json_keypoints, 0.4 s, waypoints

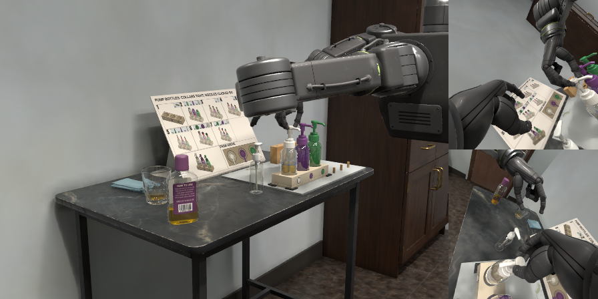R 441 12 189, -2 1 -100, 64 77 -1, 13, tips 13 25 104, 21 50 105, 4 52 105, -8 35 47, -18 35 42. L 474 141 222, 48 -43 -77, -57 52 -64, 25, tips 6 -21 104, 17 -79 105, 5 -37 53, -9 -36 47, -18 -35 42. Base. Camera -310 1153 397, 65 -73 -20, -75 -66 -1
{"right": {"points": [443.2, 11.4, 309.0, 430.6, -0.6, 189.2, 451.7, 24.9, 189.0], "thumb": [13.3, 25.1, 104.1], "index": [21.1, 49.6, 105.5], "middle": [4.2, 52.0, 105.1], "ring": [-8.2, 35.2, 46.8], "little": [-18.4, 35.0, 42.5]}, "left": {"points": [417.1, 192.3, 314.0, 461.8, 152.3, 207.7, 487.1, 129.3, 236.3], "thumb": [5.9, -20.8, 104.1], "index": [17.4, -78.5, 104.8], "middle": [5.0, -37.4, 52.6], "ring": [-8.7, -36.0, 47.1], "little": [-17.7, -34.9, 42.5]}, "base": [0.0, 0.0, 0.000]}

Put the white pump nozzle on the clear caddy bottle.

{"right": {"points": [443.3, 11.3, 308.5, 430.1, -1.3, 188.7, 452.2, 25.5, 188.4], "thumb": [13.2, 24.1, 104.1], "index": [21.1, 50.6, 105.5], "middle": [4.1, 53.0, 105.1], "ring": [-8.1, 34.4, 46.8], "little": [-18.1, 35.0, 42.4]}, "left": {"points": [417.2, 192.3, 313.9, 455.6, 157.9, 200.6, 493.3, 123.6, 243.3], "thumb": [12.3, 2.2, 104.4], "index": [12.8, -80.4, 104.8], "middle": [5.0, -36.4, 59.6], "ring": [-8.7, -34.0, 53.1], "little": [-17.8, -32.9, 47.5]}, "base": [0.0, 0.1, 0.000]}
